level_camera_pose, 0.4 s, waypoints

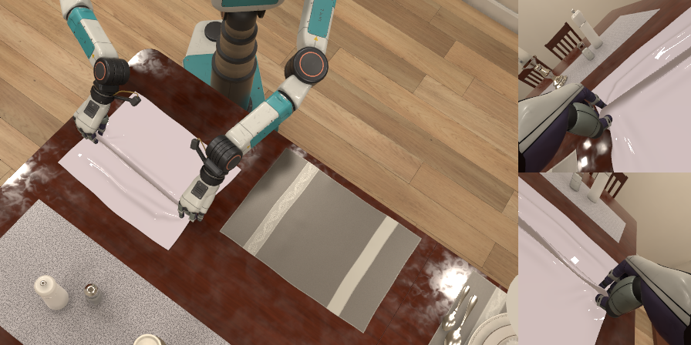R -276 1542 775, 0 100 0, -59 0 -80, 1, tips 16 40 122, 21 61 122, 4 50 123, -13 51 120, -28 60 108. L -1 1538 571, 0 100 0, 60 0 80, 0, tips 19 -52 119, 21 -82 124, 4 -48 123, -12 -62 120, -27 -63 108. Camera 1557, 11 91 40, 99 -12 0
R431885444500600500441500420001t500500500i500500500m500500500r500500500l500500500 L500884393500600500560500580000t500500500i500500500m500500500r500500500l500500500

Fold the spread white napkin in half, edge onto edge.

R431885444500600500441500420000t500510496i500497499m501496498r500501500 Lt497497498m501505498
